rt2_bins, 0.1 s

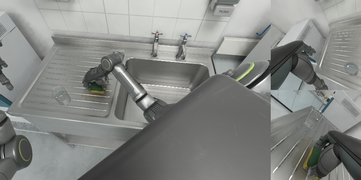R 647 -163 305, 4 0 -100, 68 73 3, 70, tips 19 9 148, 25 96 149, 4 96 149, -15 92 145, -33 92 130. L 705 130 580, 0 0 -100, -100 0 0, 114, tips 18 13 147, 25 -124 148, 5 -124 149, -15 -125 145, -33 -123 122. Camera 113 -46 1001, 45 -35 -82, -61 -79 0

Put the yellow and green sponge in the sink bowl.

0 131 138 128 128 128 128 133 128 128 128 128 128 128 128 128 128 128 128 128 128 128 128 128 128 128 128 128 128 0 128 128 128 128 128 128 128 128 128 128 128 128 128 128 128
